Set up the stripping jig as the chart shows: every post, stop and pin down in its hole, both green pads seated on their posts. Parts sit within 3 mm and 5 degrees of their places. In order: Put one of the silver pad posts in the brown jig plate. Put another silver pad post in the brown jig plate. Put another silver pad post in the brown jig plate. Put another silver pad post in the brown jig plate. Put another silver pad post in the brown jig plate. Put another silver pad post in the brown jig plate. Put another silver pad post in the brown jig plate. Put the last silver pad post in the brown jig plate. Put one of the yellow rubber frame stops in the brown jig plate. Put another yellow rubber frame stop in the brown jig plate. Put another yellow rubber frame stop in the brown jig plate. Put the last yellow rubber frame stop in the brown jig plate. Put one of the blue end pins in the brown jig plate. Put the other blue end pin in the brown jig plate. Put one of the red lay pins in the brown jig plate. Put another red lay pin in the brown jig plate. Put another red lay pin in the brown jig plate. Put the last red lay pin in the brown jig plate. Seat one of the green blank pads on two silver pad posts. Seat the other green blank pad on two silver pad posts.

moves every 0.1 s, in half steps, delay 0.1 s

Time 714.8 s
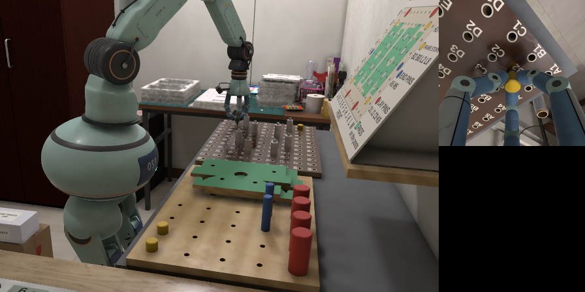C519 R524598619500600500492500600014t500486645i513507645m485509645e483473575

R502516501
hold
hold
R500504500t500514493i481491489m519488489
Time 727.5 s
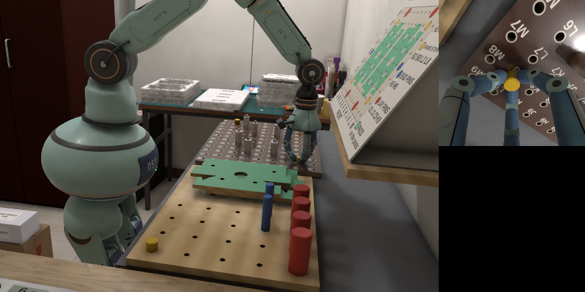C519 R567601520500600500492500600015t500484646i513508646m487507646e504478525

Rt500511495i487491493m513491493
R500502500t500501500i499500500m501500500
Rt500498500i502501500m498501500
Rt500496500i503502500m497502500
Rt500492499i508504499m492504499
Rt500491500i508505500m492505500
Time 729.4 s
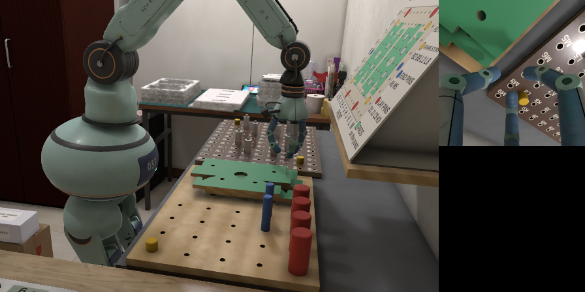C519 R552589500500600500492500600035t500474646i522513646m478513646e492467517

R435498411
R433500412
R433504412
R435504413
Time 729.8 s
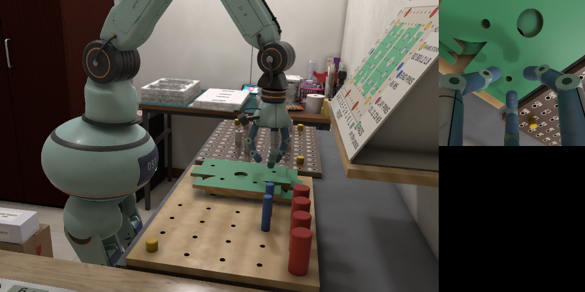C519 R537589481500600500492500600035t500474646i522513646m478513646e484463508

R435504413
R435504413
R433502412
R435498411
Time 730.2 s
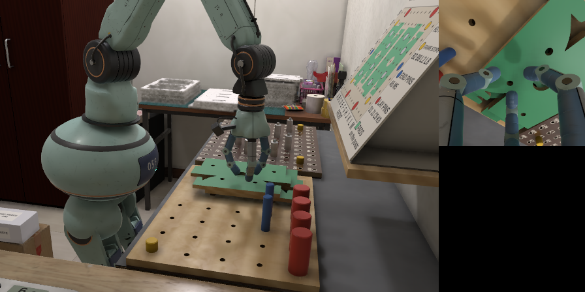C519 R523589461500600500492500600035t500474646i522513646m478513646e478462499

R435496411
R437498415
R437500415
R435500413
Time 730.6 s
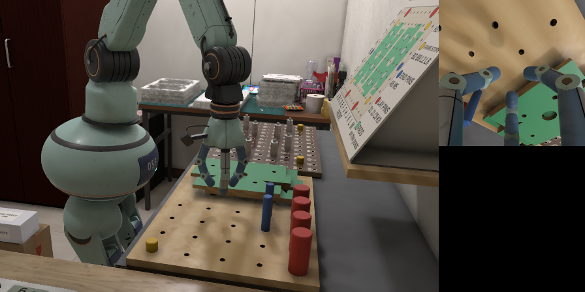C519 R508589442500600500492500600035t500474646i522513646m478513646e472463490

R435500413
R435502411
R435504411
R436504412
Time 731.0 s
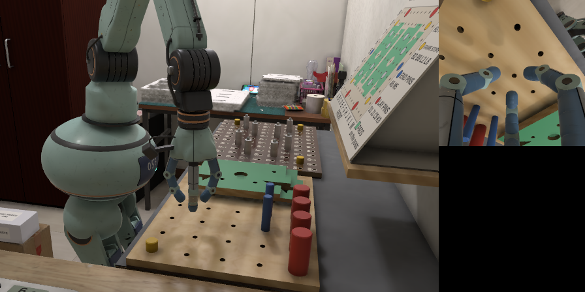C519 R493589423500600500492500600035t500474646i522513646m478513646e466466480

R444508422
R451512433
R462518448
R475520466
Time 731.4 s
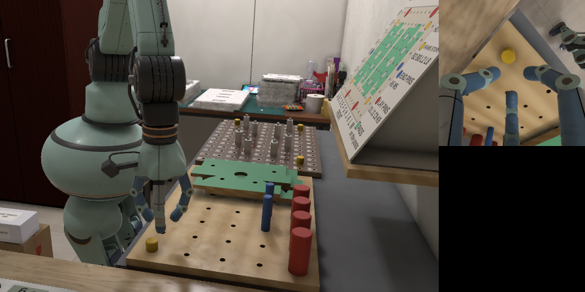C519 R481591406500600500492500600035t500474646i522513646m478513646e460472470

R487520484
R494514494
hold
hold
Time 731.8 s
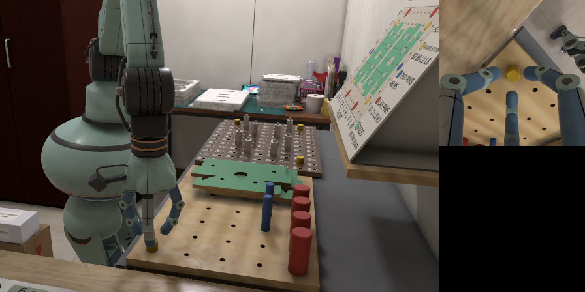C519 R479595403500600500492500600035t500474646i522513646m478513646e459476466

hold
R501506503
R499514504
R498520503
R499522502
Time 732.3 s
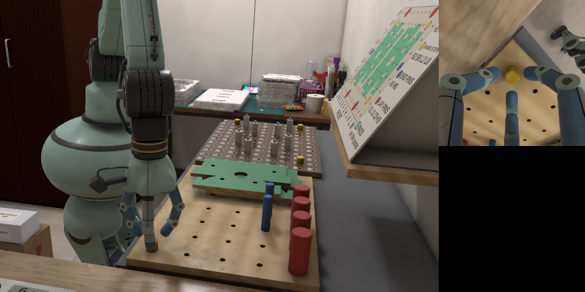C519 R479596403500600500492500600035t500474646i522513646m478513646e459476465

R500518500
R502512501
R500506500
R500502500
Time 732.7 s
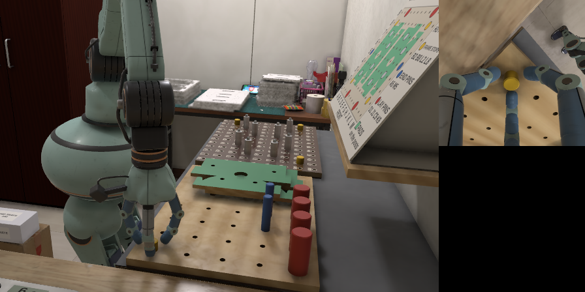C519 R479600404500600500492500600035t500474646i522513646m478513646e460478464

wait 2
Rt500504500i496498500m504498500
hold
Rt500504500
Rt500504500i496498500m504498500
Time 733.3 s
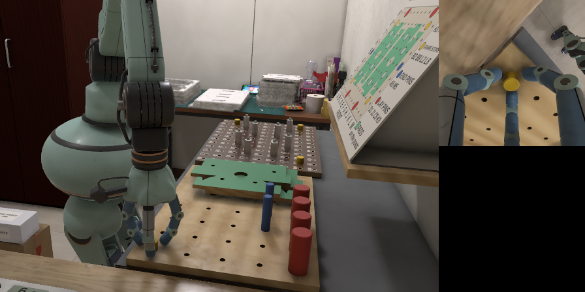C519 R479600404500600500492500600030t500477646i520512646m480511646e460478464

Rt500504500i496498500m504498500
Rt500504500i496498500m504498500
Rt500504500i496498500m504498500
Rt500499500i496498500m504498500
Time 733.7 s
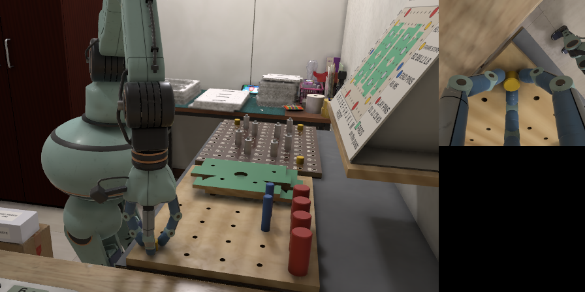C519 R479600404500600500492500600021t500481646i516510646m484509646e460478464

Rt500505498i494496497m506496497
Rt500517491i481488487m519488487
R500498500t500527484i470482476m531482475
R500494500t500529481i467481472m533481471
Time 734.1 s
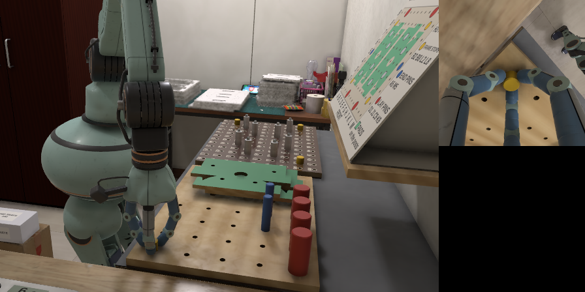C519 R479600404500600500492500600017t500483646i514508646m486508646e460478464

R500488500m532481473
R500480500t500528482
R501472506t500527483
R501462513
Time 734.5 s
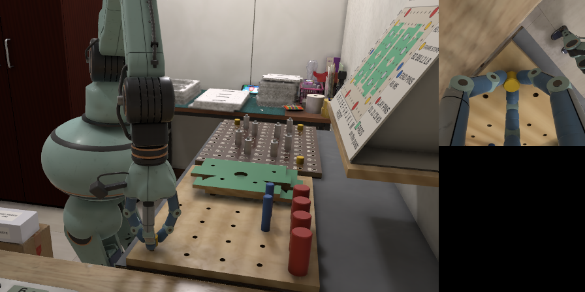C519 R479598404500600500492500600015t500484645i513508645m487508645e459477465

R506458531
R512460558
R518468584
R521480598
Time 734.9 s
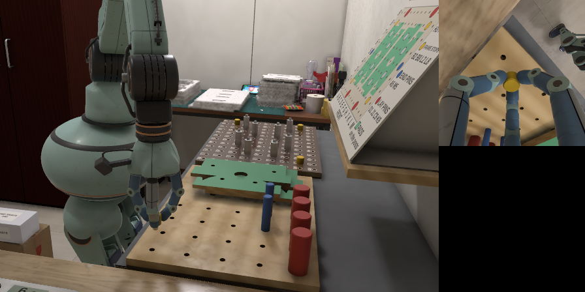C519 R480589411500600499492501600015t500484645i513508645m487508645e459469473

R521490605
R522496608
R523498607
R525498603
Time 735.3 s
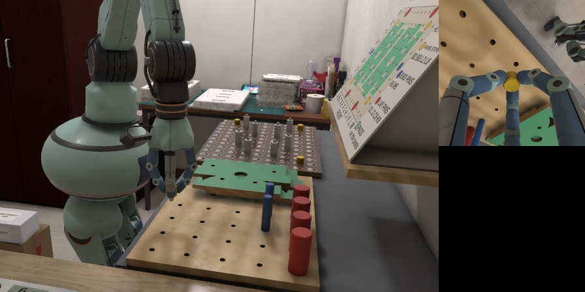C519 R485586434500600499492501600015t500484645i513508645m488508645e460459487

R525498603
R525498606
R526498609m531479473
R526502609
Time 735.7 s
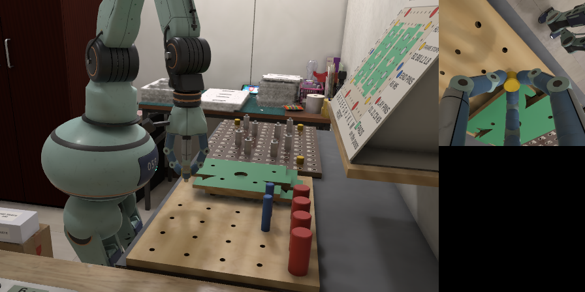C519 R490586457500600499492501600015t500484645i513508645m488508645e461454500

R526502609
R528500610
R528500610
R527502612
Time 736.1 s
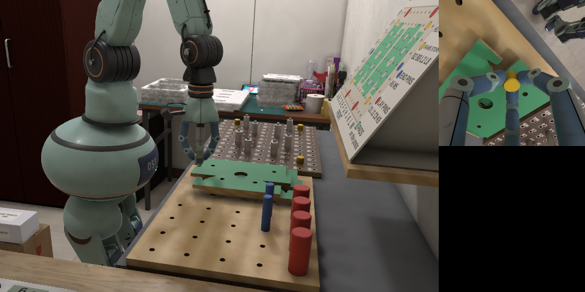C519 R496586481500600499492501600015t500484645i513508645m487508645e461450512

R525502610
R524502608
R525504603
R523510602
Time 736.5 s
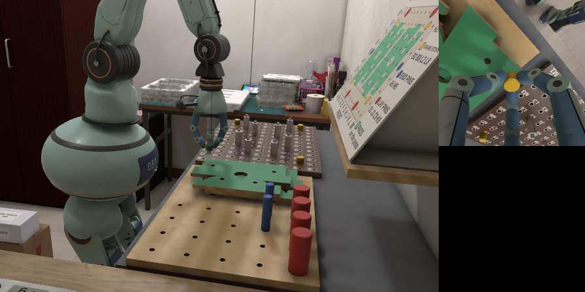C519 R502587505500600499492501600015t500484645i513508645m487508645e461449521

R522516594
R520520578
R517524557
R513530542i469480473m530479473
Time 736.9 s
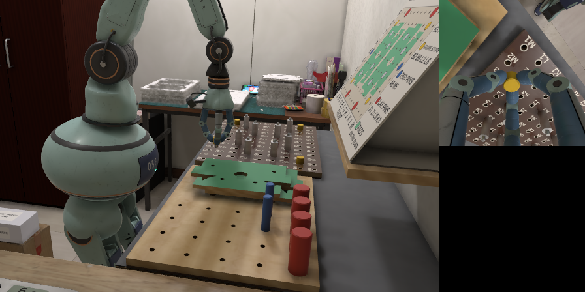C519 R506589524500600499492501600015t500484645i513508645m487508645e466450528

R508528524
R504522508
R502514501
hold
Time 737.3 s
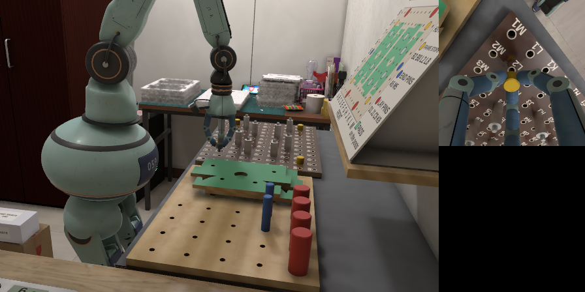C519 R508595530500600499492501600015t500484645i513508645m487508645e473453530

hold
hold
R500504500
R502508501
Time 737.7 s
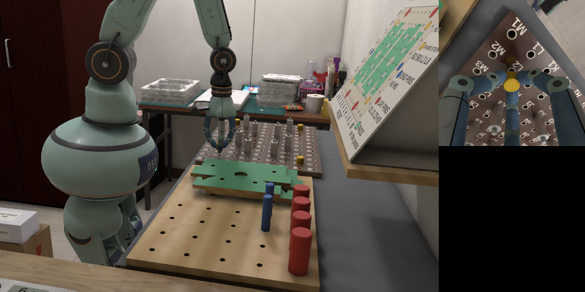C519 R508596530500600500492500600015t500484645i513508645m487508645e473454530

R502508501
R502506501
R500510500
R500516500
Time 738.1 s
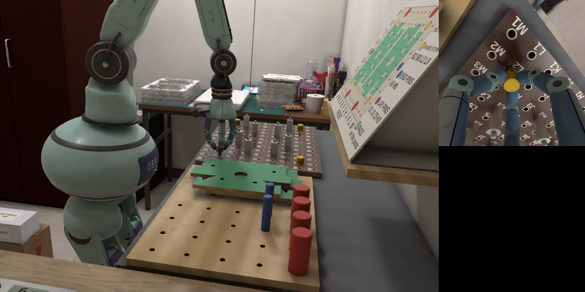C519 R508598531500600500492500600015t500484645i513508645m487508645e475454530

R500518500
R501516498
hold
Ri469479473m530478474
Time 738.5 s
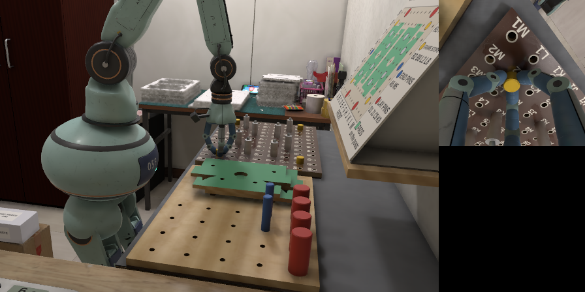C519 R508601531500600500492500600015t500484645i513508645m487508645e479457530

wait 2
R500504500t500515493i483488489m517487489
Rt500501500i499500500m501500500
Rt500498500i502501500m498501500
Rt500496500i503502500m497502500
Rt500493500i507503500m493503500
Rt500492501i508504501m492504501
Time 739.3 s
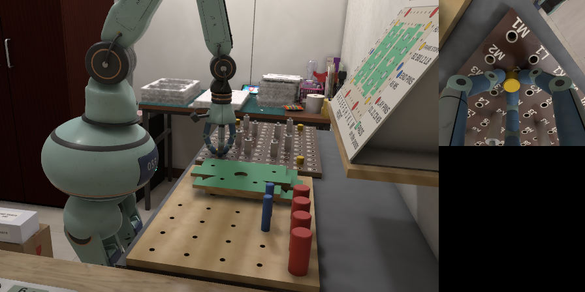C519 R508601531500600500492500600020t500481646i515510645m485510646e479457530

Rt500491501i506503501m491504501
Rt500492501i505502501m492504501
Rt500494501i504502501m494503501
Ri503501501
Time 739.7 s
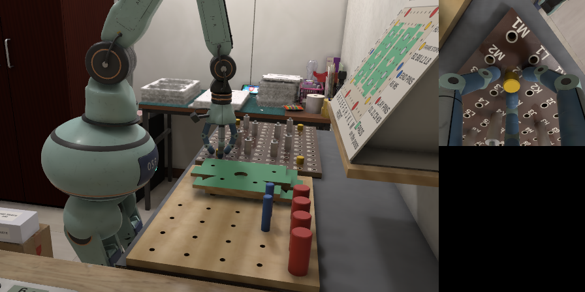C519 R508601531500600500492500600036t500473646i521512646m477513646e479457530

R500494500t500505499i495497499m505497499
R500478500t500512496i486492494m515492494
R501456496t500519492i478487488m523487488
R502434487t500514494i483491491m518490491
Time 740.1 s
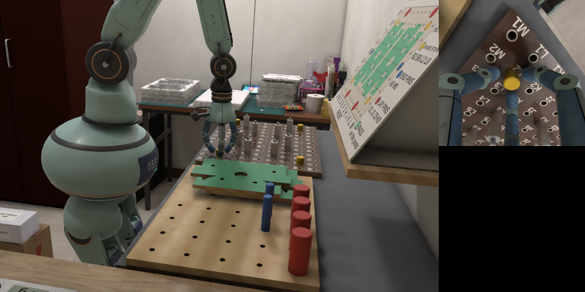C519 R508599531500600500492500600028t500476645i517510645m481511645e477455530

R508424467t500491504i512507506m489506506
R516428443t500486507
R525440423
R528462411i507504502
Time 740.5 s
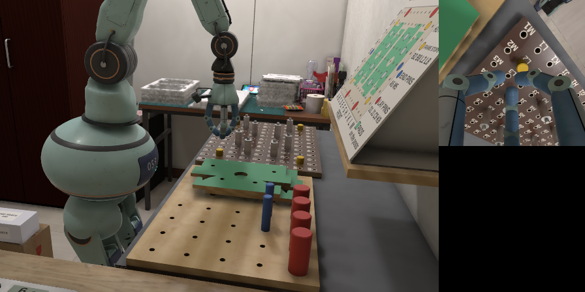C519 R510584523500600500492500600023t500478645i516509645m484509645e462449527

R531476400
R529486399
R530494397
R530498397
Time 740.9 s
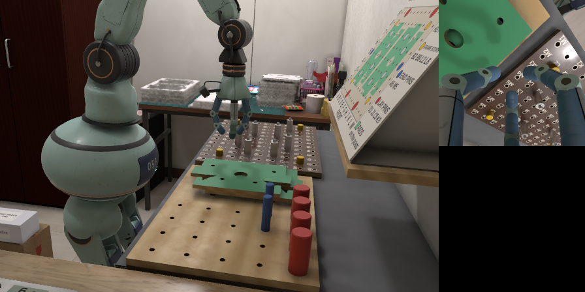C519 R516577503500600501492499600035t500474647i522513647m478513647e462449521

R530502397
R531504400
R531504400
R531504400
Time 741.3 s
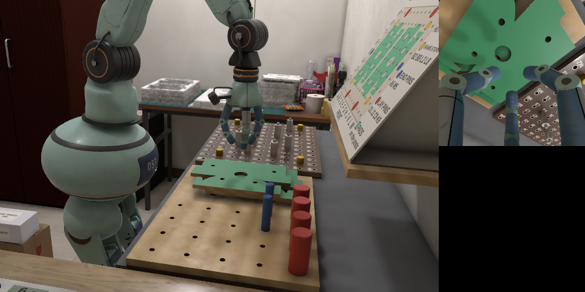C519 R523577481500600501492499600036t500474647i522513647m478513647e469454512

R531504400
R532506399
R529506406
R526508414
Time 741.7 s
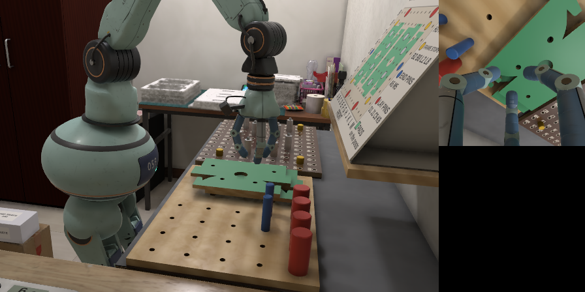C519 R529577458500600501492499600036t500474647i522513647m478513647e476461500

R522510428
R517510442
R512512460
R507514478
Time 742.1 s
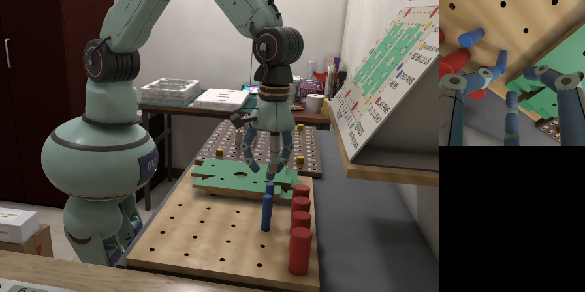C519 R534579442500600500492499600036t500474647i522513647m478513647e481469491

R502510489
R501506496
hold
hold
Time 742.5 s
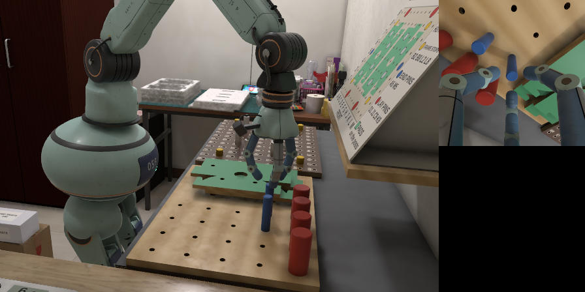C519 R535582439500600500492500600036t500474647i522513647m478513647e482471488

hold
R499508502
R502518501
R502524501
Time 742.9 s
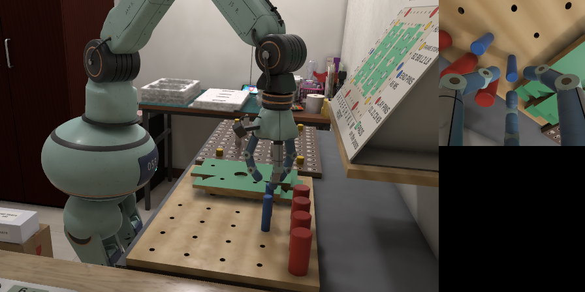C519 R535583439500600500492500600036t500474647i522513647m478513647e482471488

R502526501
R499522502
R499516502
R500508500
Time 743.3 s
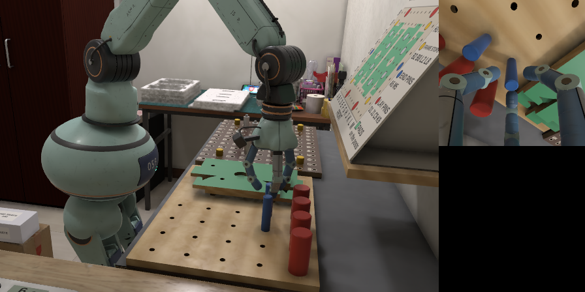C519 R535588439500600500492500600036t500474647i522513647m478513647e484473487

hold
hold
Rt500506500i496498500m505497500
hold
Rt500506500i496498500m505497500
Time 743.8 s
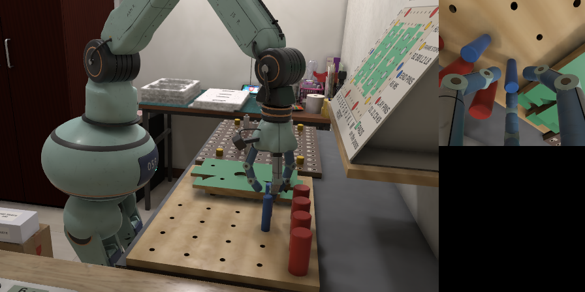C519 R535588439500600500492500600031t500477647i521512647m479512647e484474487

Rt500506500i495497500m505497500
Rt500506500m505497500
Rt500506500i495497500m505497500
Rt500506500i495497500m505497500
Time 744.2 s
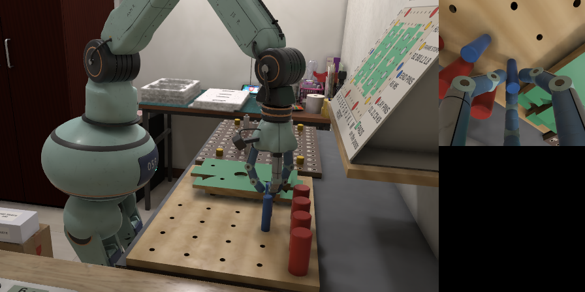C519 R535588439500600500492500600018t500484647i516509647m485508647e484474487

Rt500501500i495497500m503498500
Rt500511494i486492492m514492491
Rt500522486i474485480m527484479
Rt500530479i465480469m536480468
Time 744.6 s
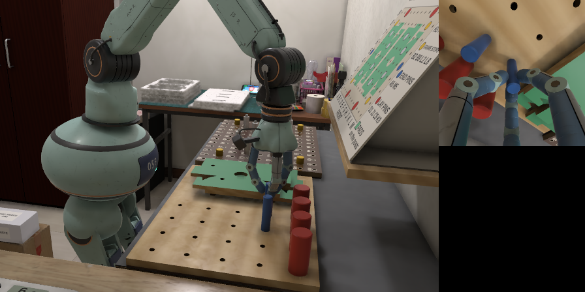C519 R535588439500600500492500600012t500487647i513508647m487507647e484474487

Ri466480470m534481469
R500498500t500527481m534481470
R500494500
R500490500
